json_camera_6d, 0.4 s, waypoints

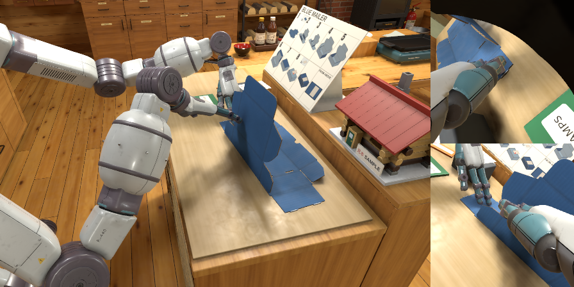R -40 -13 919, 4 80 59, 81 -37 45, 35, tips 72 128 92, 38 177 119, 6 189 126. L 64 -139 1239, 17 69 70, -23 -67 71, 36, tips 72 -128 92, 38 -177 119, 6 -190 125. Base. Camera 1388, -1 -82 -57
{"right": {"position": [-0.040, -0.013, 0.919], "rotation": [-0.584, -0.464, 0.666, 0.811, -0.372, 0.452], "gripper": 0.035, "thumb": [0.072, 0.128, 0.092], "index": [0.038, 0.177, 0.119], "middle": [0.006, 0.189, 0.126]}, "left": {"position": [0.064, -0.139, 1.239], "rotation": [-0.958, 0.282, -0.050, -0.233, -0.667, 0.708], "gripper": 0.036, "thumb": [0.072, -0.128, 0.092], "index": [0.038, -0.177, 0.119], "middle": [0.006, -0.190, 0.125]}, "base": [0.000, 0.000, 0.000]}

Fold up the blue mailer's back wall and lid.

{"right": {"position": [-0.002, -0.019, 0.930], "rotation": [-0.579, -0.466, 0.669, 0.815, -0.292, 0.501], "gripper": 0.036, "thumb": [0.073, 0.128, 0.091], "index": [0.038, 0.177, 0.120], "middle": [0.006, 0.190, 0.125]}, "left": {"position": [0.064, -0.135, 1.243], "rotation": [-0.960, 0.274, -0.049, -0.232, -0.691, 0.684], "gripper": 0.032, "thumb": [0.073, -0.128, 0.091], "index": [0.038, -0.174, 0.122], "middle": [0.007, -0.185, 0.131]}, "base": [0.000, 0.000, 0.000]}
